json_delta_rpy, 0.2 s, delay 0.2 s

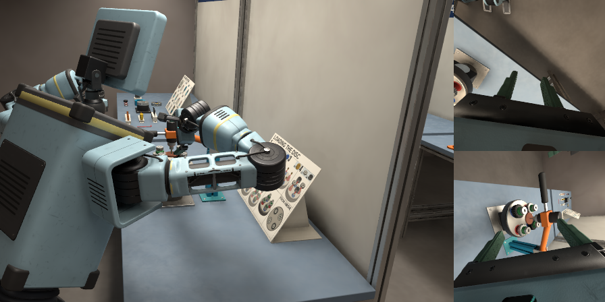R 412 -24 317, 30 77 -56, 28 49 82, 109. L 388 424 254, 0 -1 -100, 13 99 -1, 48. Base. Camera -477 -1002 719, 73 61 -32, 65 -75 6

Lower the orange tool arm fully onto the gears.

{"right": {"position": {"x": 1.0, "y": -9.6, "z": 0.8}, "rotation": {"roll": -0.8, "pitch": 0.8, "yaw": 0.0}}}
